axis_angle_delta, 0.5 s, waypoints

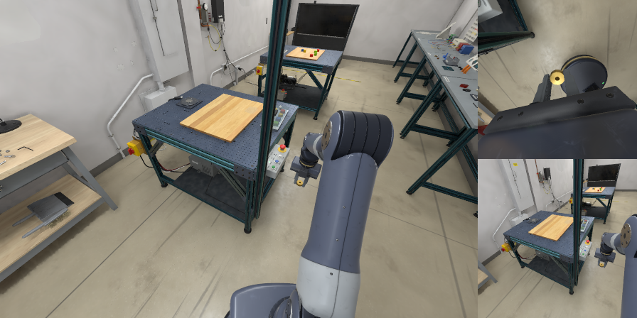R 557 -120 137, 0 2 -100, -49 -87 -1, 27. Base. Head 0 43. Camera 26 152 776, 73 0 -68, 0 -100 0

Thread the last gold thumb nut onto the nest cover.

position: -0.1 0.1 0.1; gripper: 0.0
base: 2.1 -2.9 -4.1
